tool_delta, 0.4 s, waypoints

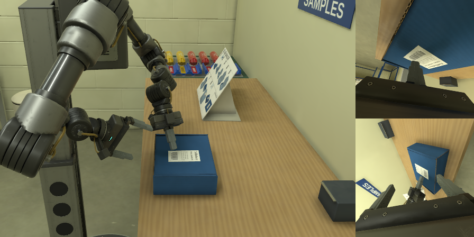R -109 545 966, 77 49 41, -53 85 -2, 110. L 0 643 1118, 28 79 -55, 89 0 45, 0. Base. Camera 757, 1 43 90, 100 -3 0

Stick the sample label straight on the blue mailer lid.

R499500500 L508522417500500500553 B500500500
